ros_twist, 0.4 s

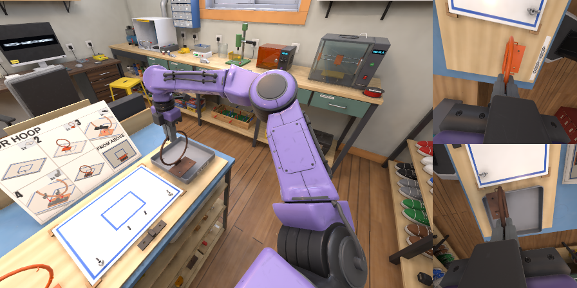R 596 -295 211, -1 0 -100, 98 21 -1, 8. L 475 224 165, 0 0 -100, -98 -21 0, 8. Base. Camera 111 -60 606, 55 -53 -64, -70 -72 0

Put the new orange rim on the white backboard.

right_twist: {linear: {x: 0.017, y: -0.067, z: -0.072}, angular: {x: 0.00, y: 0.00, z: 0.00}}
right_gripper: {position: 0.000}
left_twist: {linear: {x: 0.000, y: 0.000, z: 0.000}, angular: {x: 0.00, y: 0.00, z: 0.00}}
left_gripper: {position: 0.000}
cmd_vel: {linear: {x: 0.000, y: 0.000}, angular: {z: 0.000}}
